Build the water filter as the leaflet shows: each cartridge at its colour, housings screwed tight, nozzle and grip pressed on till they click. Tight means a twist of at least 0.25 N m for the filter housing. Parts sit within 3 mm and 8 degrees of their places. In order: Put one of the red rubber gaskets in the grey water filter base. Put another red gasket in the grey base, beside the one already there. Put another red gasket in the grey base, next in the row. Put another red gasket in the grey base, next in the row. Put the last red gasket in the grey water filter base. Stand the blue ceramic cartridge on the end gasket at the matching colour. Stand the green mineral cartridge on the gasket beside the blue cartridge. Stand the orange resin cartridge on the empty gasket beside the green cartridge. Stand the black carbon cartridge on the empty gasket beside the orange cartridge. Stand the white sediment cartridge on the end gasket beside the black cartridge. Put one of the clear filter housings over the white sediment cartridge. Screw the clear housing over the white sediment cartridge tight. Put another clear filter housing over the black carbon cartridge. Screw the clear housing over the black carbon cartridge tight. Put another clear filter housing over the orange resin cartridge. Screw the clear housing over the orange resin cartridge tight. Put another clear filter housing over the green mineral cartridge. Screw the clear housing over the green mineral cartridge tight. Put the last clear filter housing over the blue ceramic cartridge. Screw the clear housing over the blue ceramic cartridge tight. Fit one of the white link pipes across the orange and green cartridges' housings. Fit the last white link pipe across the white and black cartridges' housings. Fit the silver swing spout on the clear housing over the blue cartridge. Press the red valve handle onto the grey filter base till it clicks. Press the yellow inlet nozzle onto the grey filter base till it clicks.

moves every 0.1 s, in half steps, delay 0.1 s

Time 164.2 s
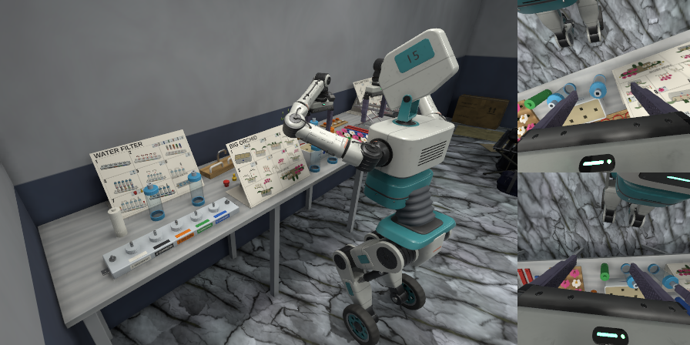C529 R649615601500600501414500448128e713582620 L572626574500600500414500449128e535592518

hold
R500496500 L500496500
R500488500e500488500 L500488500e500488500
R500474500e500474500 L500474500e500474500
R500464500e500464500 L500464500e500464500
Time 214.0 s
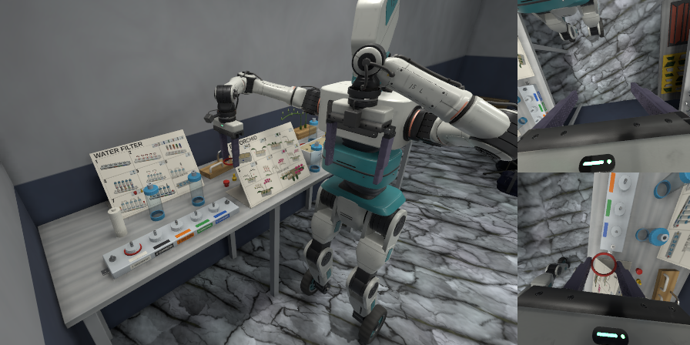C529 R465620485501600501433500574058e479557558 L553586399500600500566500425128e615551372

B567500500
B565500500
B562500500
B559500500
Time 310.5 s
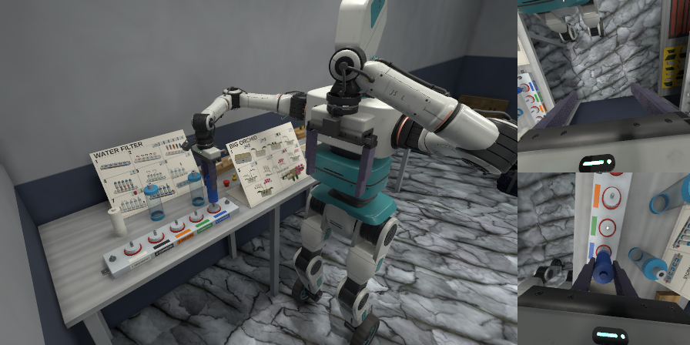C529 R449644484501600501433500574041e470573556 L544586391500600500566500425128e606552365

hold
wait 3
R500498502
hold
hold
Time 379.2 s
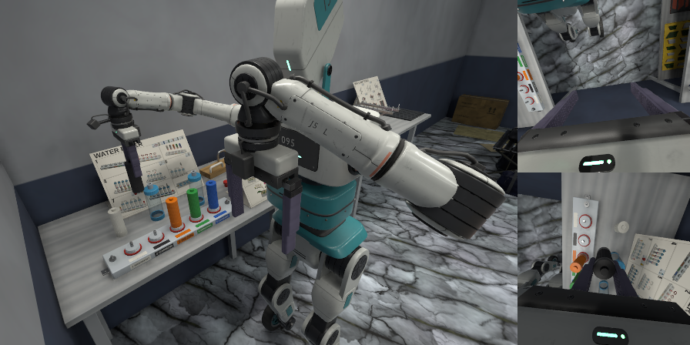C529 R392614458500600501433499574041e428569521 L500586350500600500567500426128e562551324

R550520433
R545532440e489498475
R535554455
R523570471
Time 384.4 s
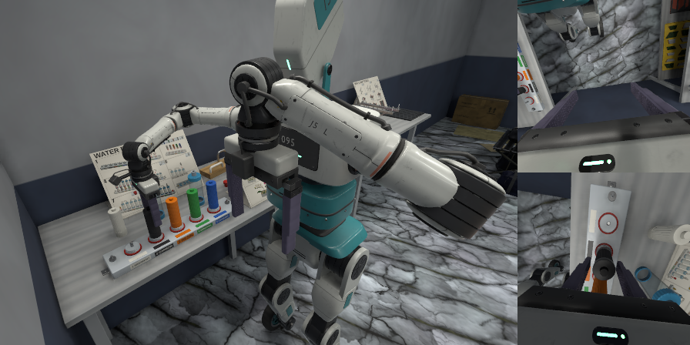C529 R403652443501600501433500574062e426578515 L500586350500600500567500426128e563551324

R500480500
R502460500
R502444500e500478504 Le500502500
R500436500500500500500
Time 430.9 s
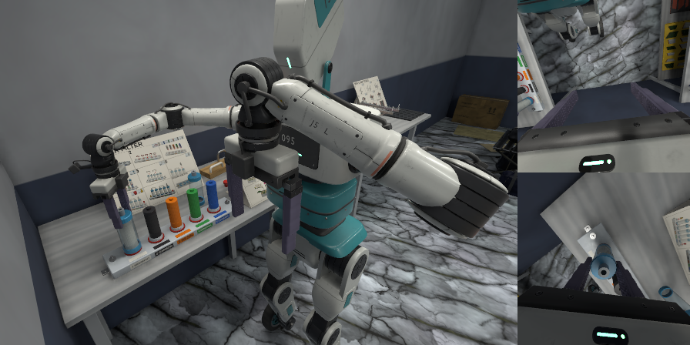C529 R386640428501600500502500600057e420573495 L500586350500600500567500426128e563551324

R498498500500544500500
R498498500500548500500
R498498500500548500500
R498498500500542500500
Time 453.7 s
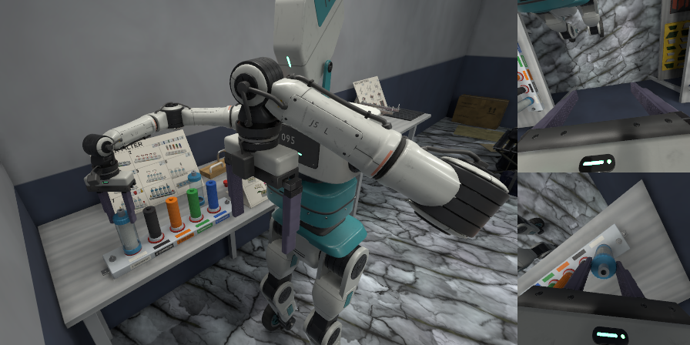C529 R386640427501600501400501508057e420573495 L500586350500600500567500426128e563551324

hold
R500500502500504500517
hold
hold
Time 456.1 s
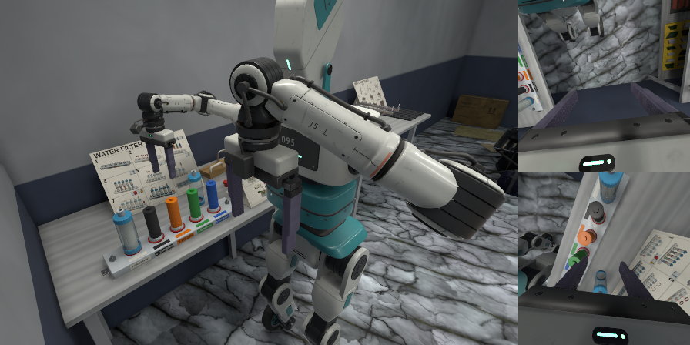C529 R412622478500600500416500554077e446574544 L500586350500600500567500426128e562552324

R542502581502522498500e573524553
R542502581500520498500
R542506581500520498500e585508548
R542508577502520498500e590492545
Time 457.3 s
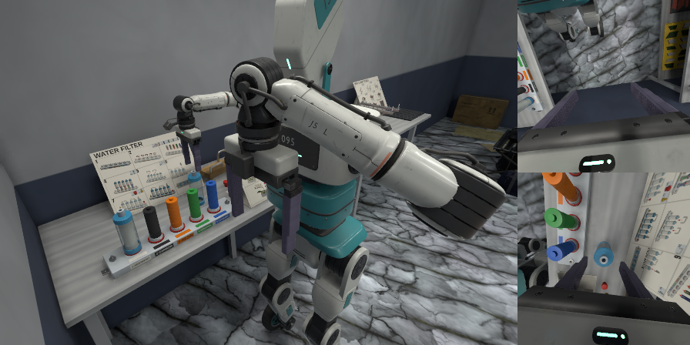C529 R427633509500600500433500574077e481574562 L500586350500600500567500426128e562551324

hold
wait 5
R500516498
R498534496
R498542498
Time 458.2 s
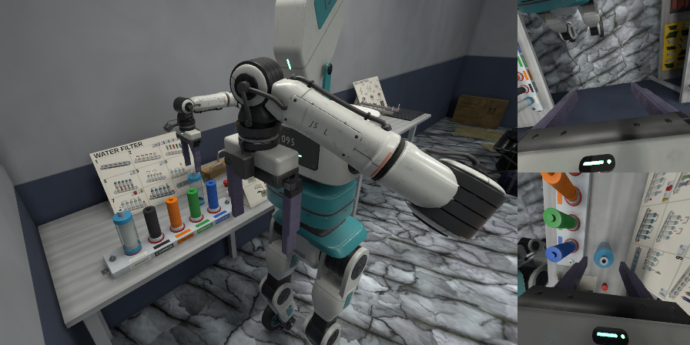C529 R427637508500600500433500574077e481574562 L500586350500600500567500426128e563551324

R500544500
R500542500
R498538500500502500500e496504499
R498532500e496506499
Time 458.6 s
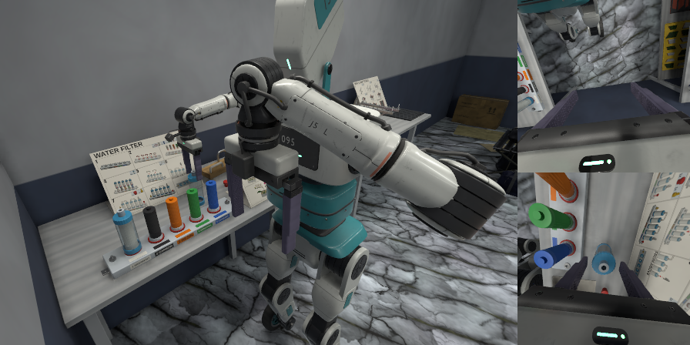C529 R427646508501600500433501574077e480573562 L500586350500600500567500426128e562552324

R500522500
R502512500
R502504500
hold
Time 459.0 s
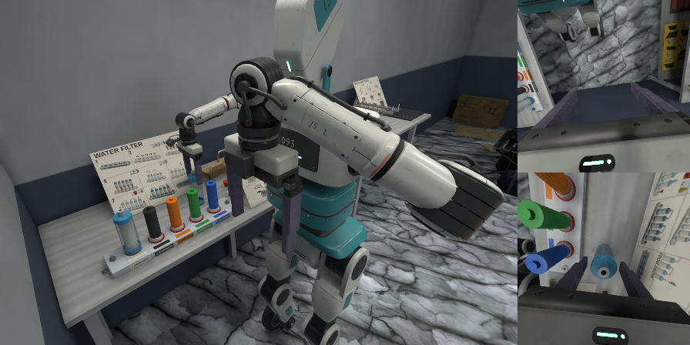C529 R427649508501600500433500574077e480573562 L500586350500600500567500426128e562552324

hold
R500500500500500500460
R500500500500500500460
R500500500500500500460
hold
R500500500500498500460
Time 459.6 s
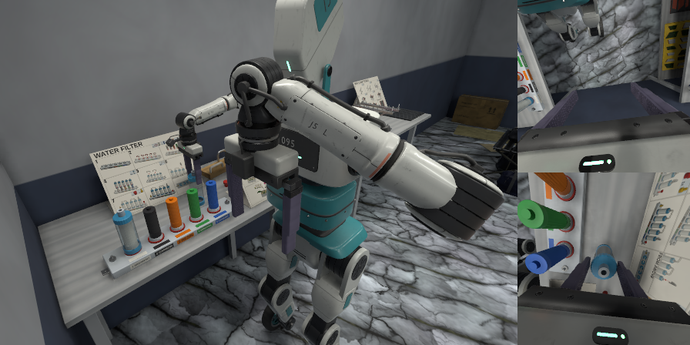C529 R427649508501600500433500574056e480573562 L500586350500600500567500426128e562552324

R500500500500500500490
R500500500500500500490
R500500500500500500490
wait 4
R500480500
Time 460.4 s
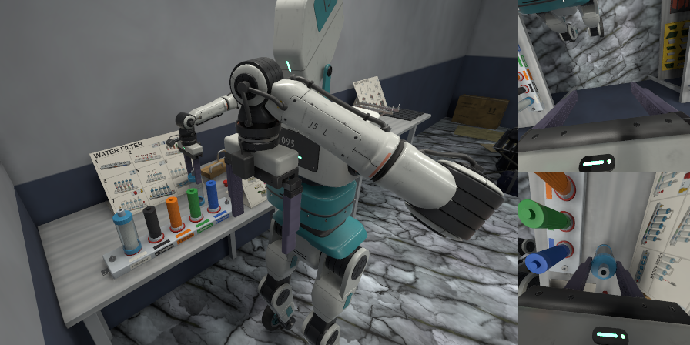C529 R427649508501600500433500574056e480573562 L500586350500600500567500426128e562552324

R498458498
R493444493
R486438482e471506494
R470440465e441508483 Le502496500
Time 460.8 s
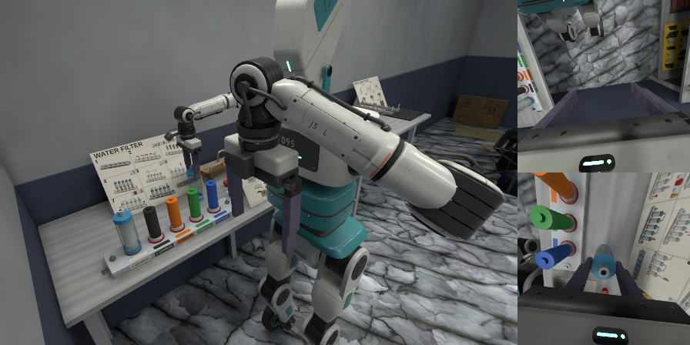C529 R426640507501600500433500574056e478574561 L500586350500600500567500426128e562552324

R454446453e422502473
R451450444e413502464
R450450442e414500458
R450450442e418500454
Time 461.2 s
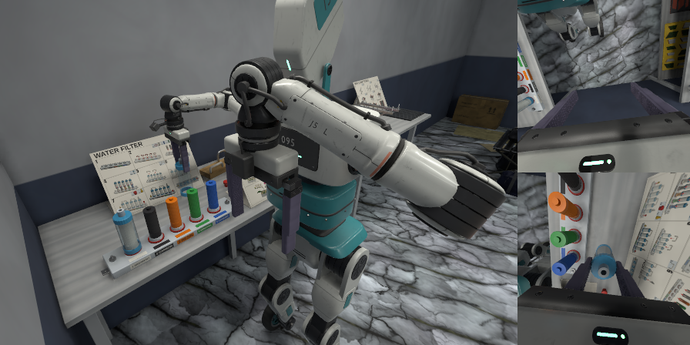C529 R416627496501600500433501574056e459574554 L500586350500600500567500426128e563551324

R450450442e421498447
R448450442e426496443
R448450442e430496436
R450448440e433494432
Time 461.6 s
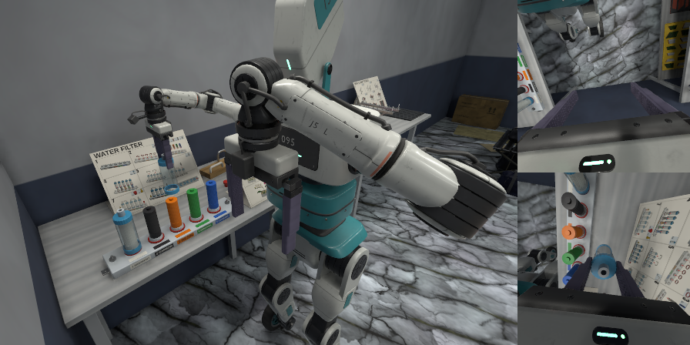C529 R405616483501600500433501574056e442574541 L500586350500600500567500426128e563551324

R452448439e439490429
R458452435e447480428
R467460430e457470431
R486468423e466468436
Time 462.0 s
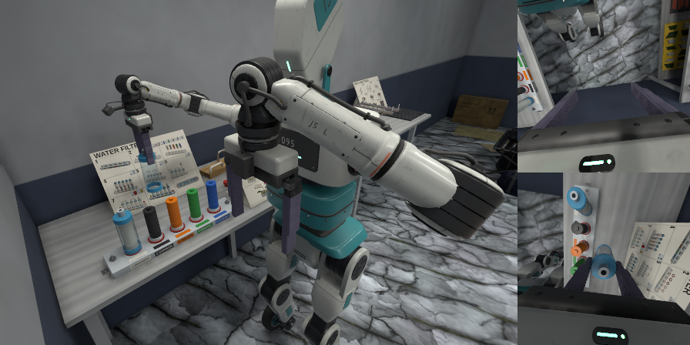C529 R395605469502600500433501574056e430569525 L500586350500600500567500426128e563551324

R506476417e473476441
R522488419e480476450
R529496428e489472461
R531500440e494474470
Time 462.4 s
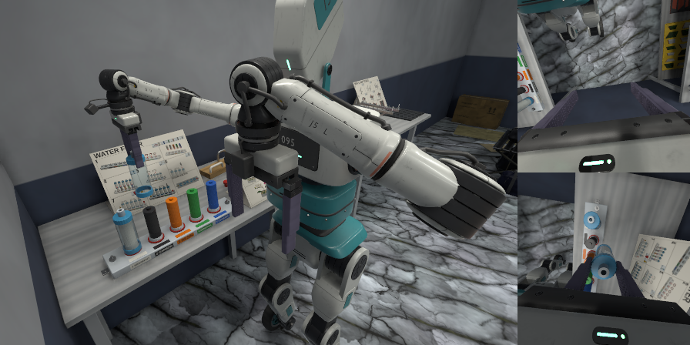C529 R397601451501600501433500574056e426563513 L500586350500600500567500426128e563552324

R526502452
R515512472
R507522489
R502516498
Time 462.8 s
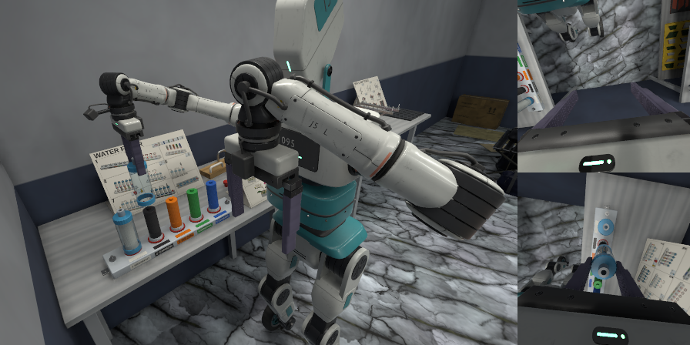C529 R402603442500600500433500574056e425562510 L500586350500600500567500426128e562552324

R500504500
hold
hold
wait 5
R502506498
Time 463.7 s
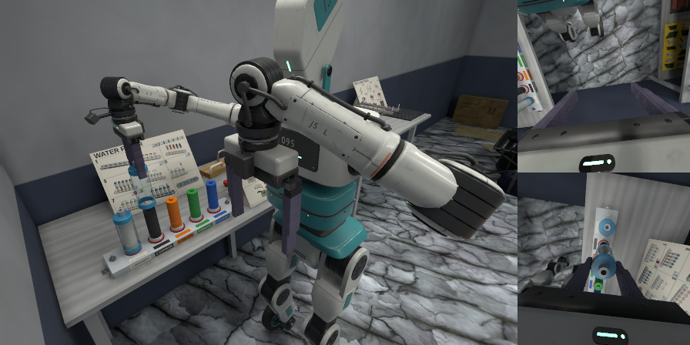C529 R402604442501600500433500574056e425562510 L500586350500600500567500426128e562552324

R502516498
R500524498
R500528500
R500532500
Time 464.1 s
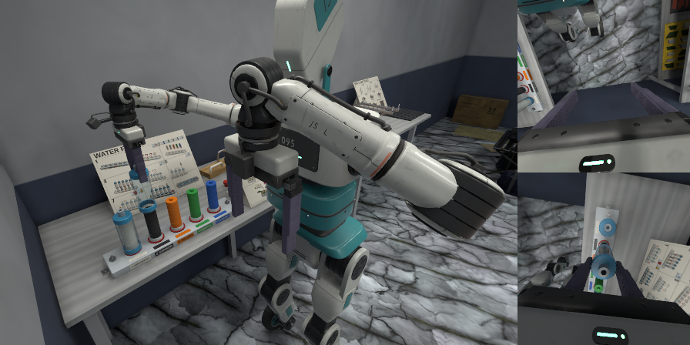C529 R402609442501600500433500574056e425564510 L500586350500600500567500426128e562552324

R500534500
R500540500
R500546500
R500550502
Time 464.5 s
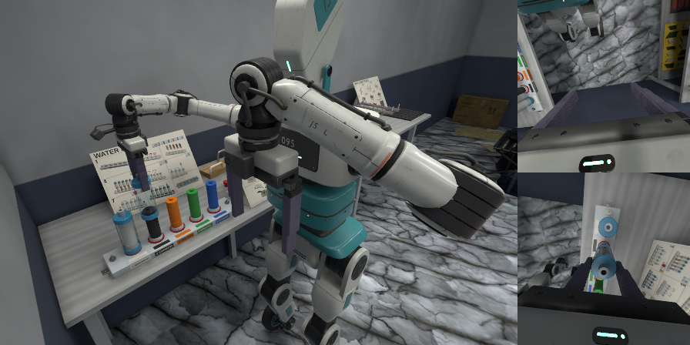C529 R402618442501600500433500574056e425567512 L500586350500600500567500426128e562552324

R500548500
R500546500
R500544500
R500538500
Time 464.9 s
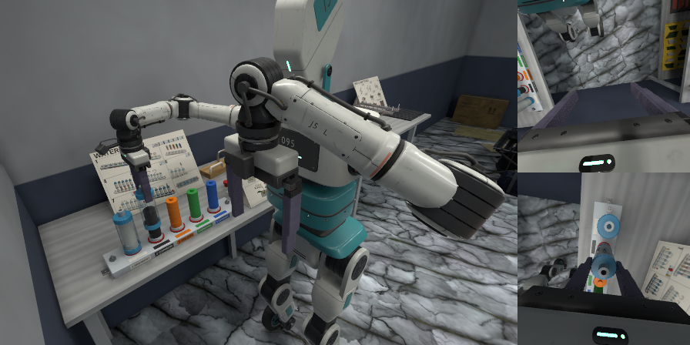C529 R402629442501600500433500574056e425571513 L500586350500600500567500426128e562552324

R500532500
R500528500e500500500
R500522500
R500516498
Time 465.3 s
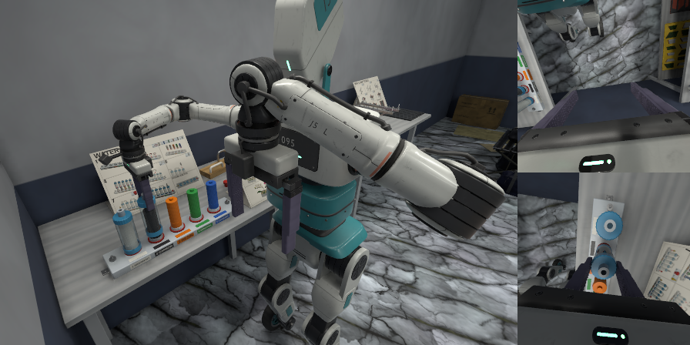C529 R402635442501600500433500574056e425571514 L500586350500600500567500426128e563551324

R500512498
R500510500
R500508500
R500508500
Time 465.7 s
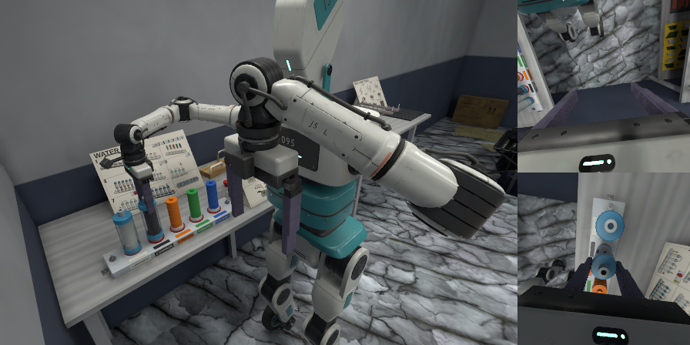C529 R402638442501600500433500574056e425572514 L500586350500600500567500426128e563551324

R500506500
R500504500
hold
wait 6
R500502498500512500506
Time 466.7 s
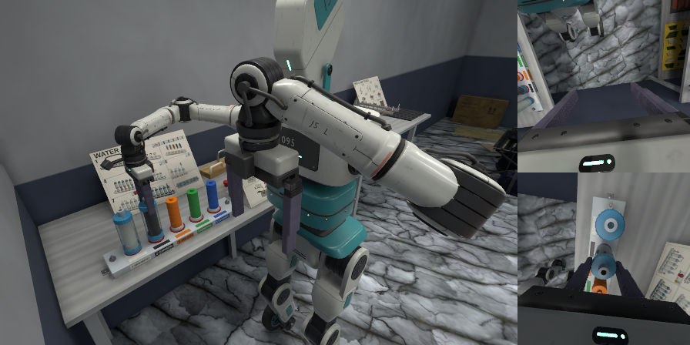C529 R402639442501600500433500574056e425572514 L500586350500600500567500426128e563551324

R500502498500522500500
R500504498500524500500
R500504498500524500500
R500504498500542500500
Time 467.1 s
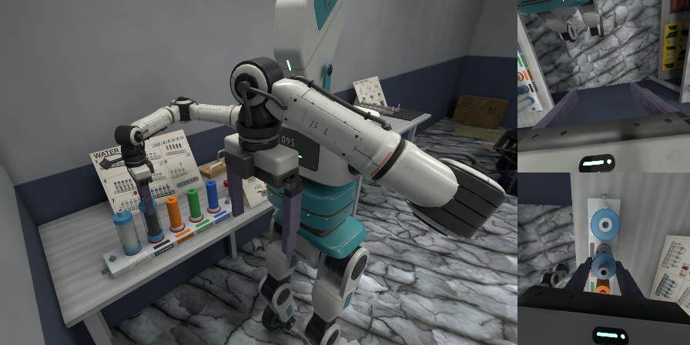C529 R402639442501600500445500583056e425573514 L500586350500600500567500426128e563551324

R500504498500564500500
R500504498500578500500
R500502498500586500500
R500502500500590500500e500496498
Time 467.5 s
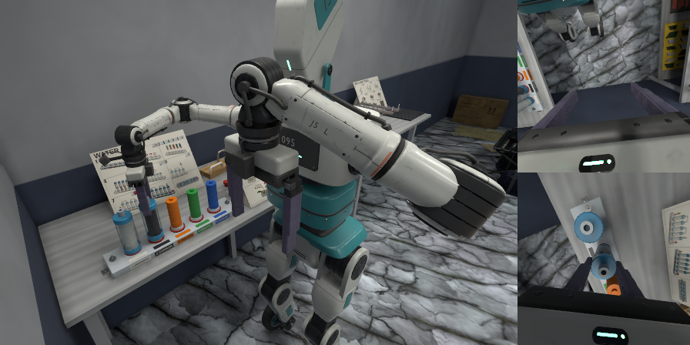C529 R402639442501600500491500600056e425573514 L500586350500600500567500426128e563551324

R500502498500592500500e500494498
R500502498500592500500e500496498
R500502498500590500500
R500502498500588500500
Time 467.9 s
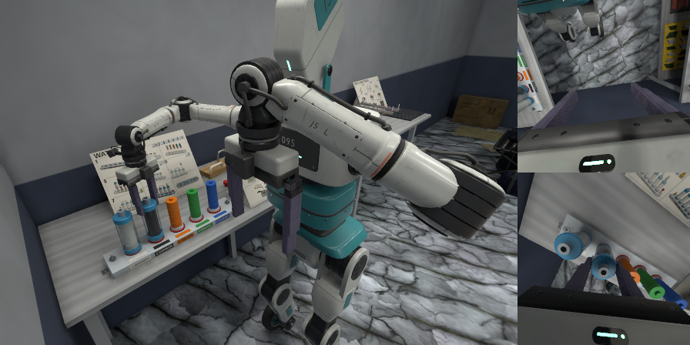C529 R402639443500600499558500582056e425572514 L500586350500600500567500426128e562552324

R500502498500588500500
R500502498500584500500
R500502498500576500500
R500502498500564500500
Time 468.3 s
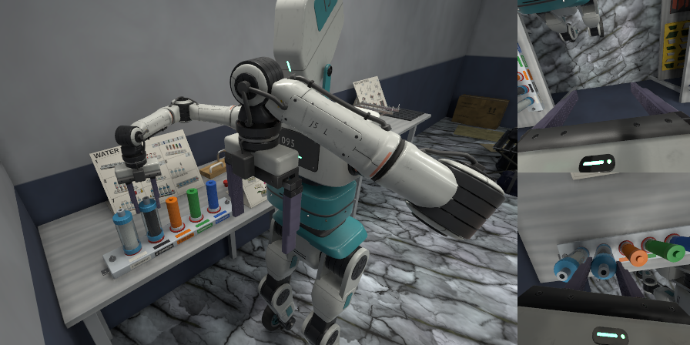C529 R402639443500600499595500530056e425573514 L500586350500600500567500426128e562552324

R500502498500552500500
R500502498500530500500
hold
hold
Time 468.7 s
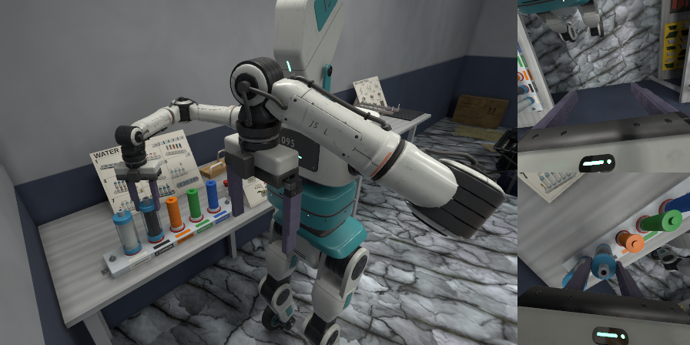C529 R402639443500600499600500499056e425573514 L500586350500600500567500426128e562552324

R500502498500500500515
hold
hold
hold
hold
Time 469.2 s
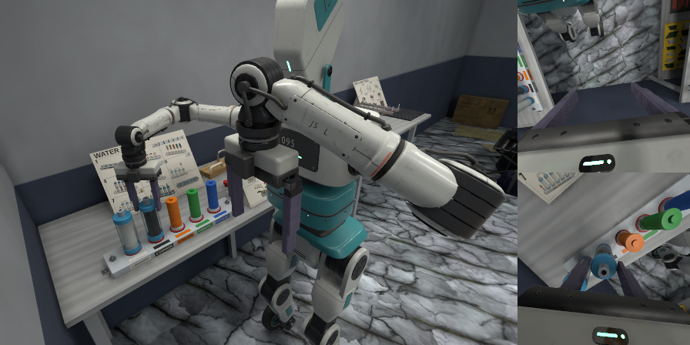C529 R402639442500600499600500499071e425573514 L500586350500600500567500426128e562552324

hold
hold
hold
R500500500500478500500
R500500500500456500500e500494500
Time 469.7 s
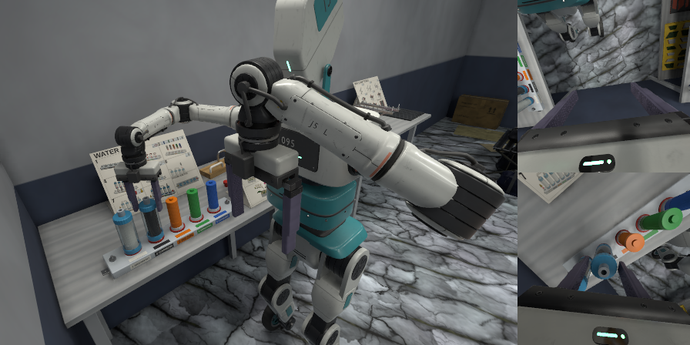C529 R402639442500600499600500506071e425573514 L500586350500600500567500426128e562552324

R500500500500440500500e500492498
R500500500500426500500
R500500500500416500500
R500500500500410500500
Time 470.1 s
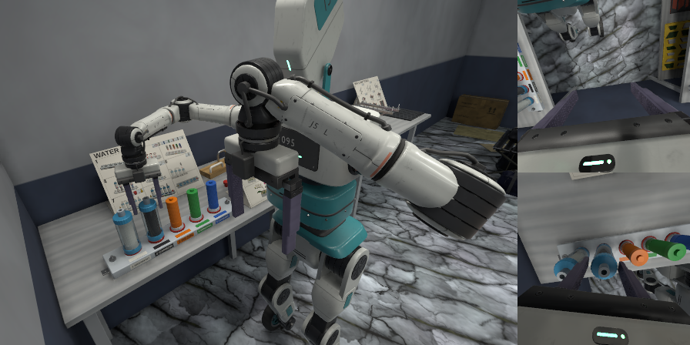C529 R402639442500600499582500557071e425572514 L500586350500600500567500426128e563551324

R500500502500406500500
R500500502500406500500
R500500500500406500500
R500500500500406500500e500496498
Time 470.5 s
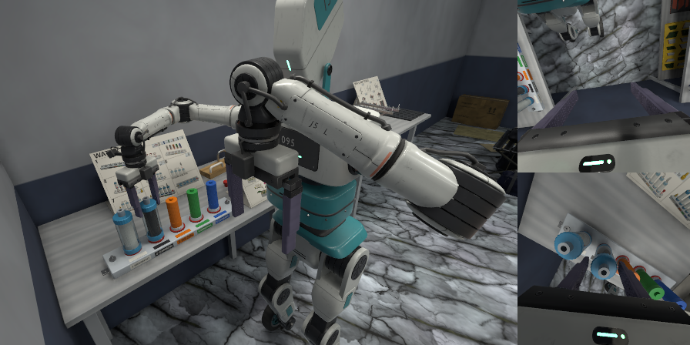C529 R402639442501600500524500597071e425573514 L500586350500600500567500426128e563551324

R500500500500406500500e500494500
R500500500500406500500
R500500500500406500500
R500500500500406500500
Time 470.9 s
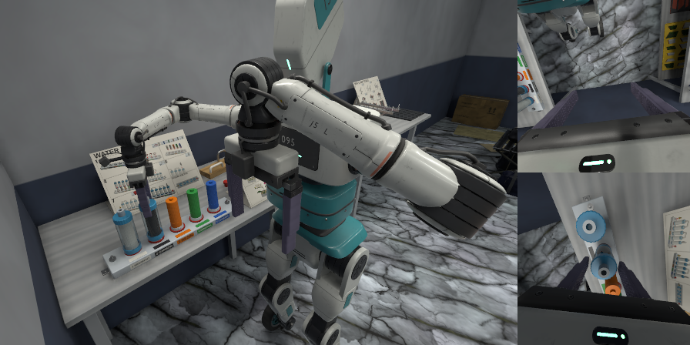C529 R402639442501600500453500588071e425573514 L500586350500600500567500426128e563551324

R500500500500408500500
R500500500500408500500
R500500500500406500500
R500500500500406500500e502494502
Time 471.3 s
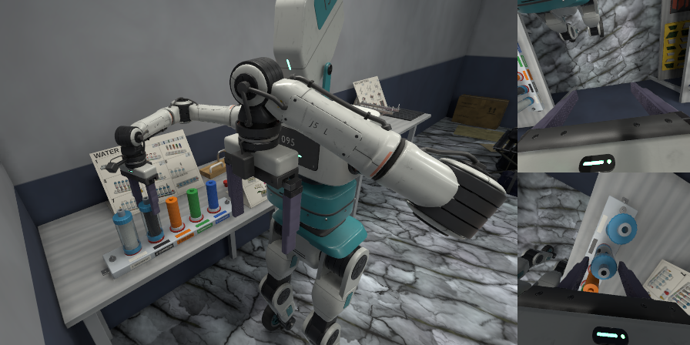C529 R402639442500600501407500536071e425573514 L500586350500600500567500426128e563551324

R500500500500406500500
R500500498500406500500
R500502500500406500500
R500500500500406500500
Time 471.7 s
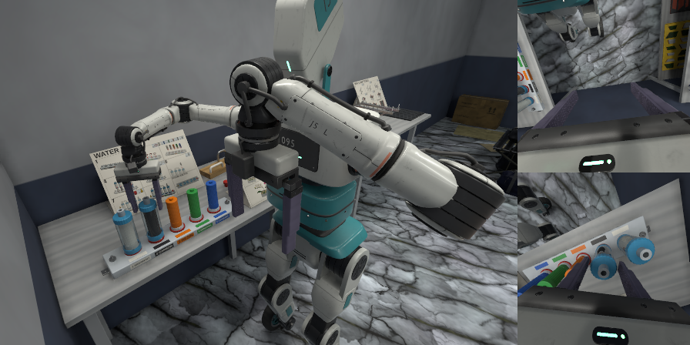C529 R402639442499600501406500465071e425573514 L500586350500600500567500426128e562552324

R500498500500406500500
R500500500500406500500
R500502500500406500500e500494498
R500500500500406500500
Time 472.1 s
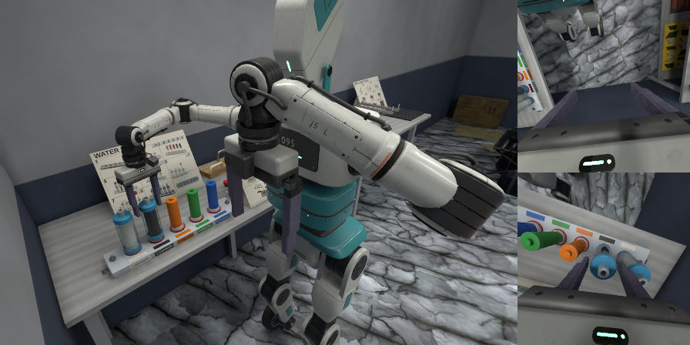C529 R403639442499600500454500411071e425573514 L500586350500600500567500426128e563551324

R500500500500406500500
R500502500502408500500
R500500500502408500500
R500498500500406500500
